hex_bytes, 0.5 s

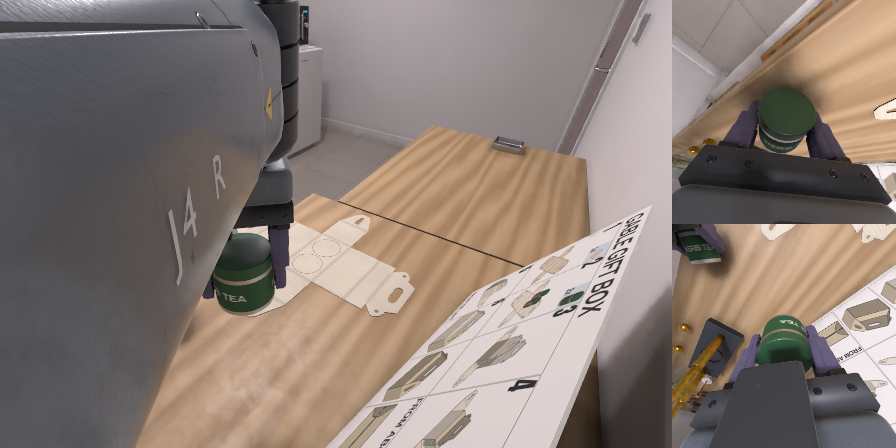R -79 239 254, 0 100 0, 97 0 26, 58. L -253 419 358, 7 92 -39, 98 0 18, 60. Base. Camera 451, 3 56 83, 100 -6 0

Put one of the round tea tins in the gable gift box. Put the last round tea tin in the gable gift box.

8008008008008008006EB7A584060C878A489E677C800800800
